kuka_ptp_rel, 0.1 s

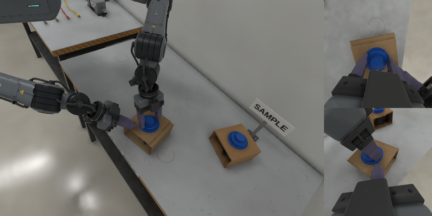R joints 62 -9 -69 55 -36 -12 53, 580 290 93, 29 78 -56, 94 -35 0, 0. L joints 93 52 -98 87 -73 -8 132, 592 359 105, 26 3 -97, 13 -99 0, 60. Torso joints 408. Base. Camera 954 156 710, -52 35 -78, 40 91 14

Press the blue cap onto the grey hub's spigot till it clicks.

R: PTP_REL {A1 -0.02, A2 0.06, A3 0.00, A4 0.09, A5 -0.02, A6 -0.03, A7 0.02}
L: PTP_REL {A1 -0.01, A2 -0.01, A3 0.00, A4 0.04, A5 0.01, A6 0.00, A7 0.05}
L: GRIP(63.2)
